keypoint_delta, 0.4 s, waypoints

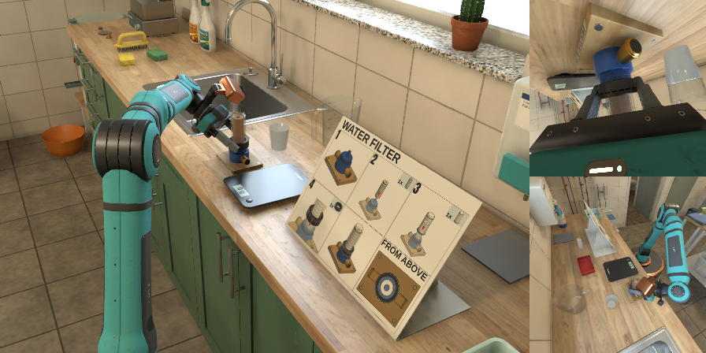R -71 706 1418, 75 57 -33, 41 0 91, 58. Base. Camera 771, 0 50 87, 100 0 0

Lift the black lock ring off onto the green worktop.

R493499476534500551493500543 B500500500
